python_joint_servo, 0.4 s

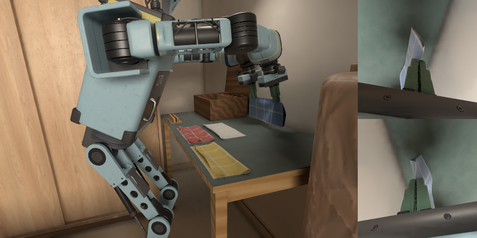R joints 117 -7 -100 57 -94 75 -44, 598 86 929, 24 3 -97, -91 -33 -24, 2. L joints 118 47 -99 105 78 -77 -10, 542 240 929, 24 2 -97, 91 34 23, 2. Torso joints 424. Base. Camera 270 -787 1073, -12 96 -24, 99 11 -6
right.servo_j([2.045, -0.131, -1.748, 0.987, -1.644, 1.310, -0.767])
right.gripper.move(0.002)
left.servo_j([2.059, 0.828, -1.723, 1.840, 1.357, -1.351, -0.176])
left.gripper.move(0.002)
torso.move(0.424)
base.move(0.000, 0.000, 0.000)

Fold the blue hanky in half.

right.servo_j([2.022, -0.171, -1.751, 0.948, -1.654, 1.287, -0.763])
right.gripper.move(0.000)
left.servo_j([2.043, 0.860, -1.739, 1.857, 1.324, -1.346, -0.190])
left.gripper.move(0.000)
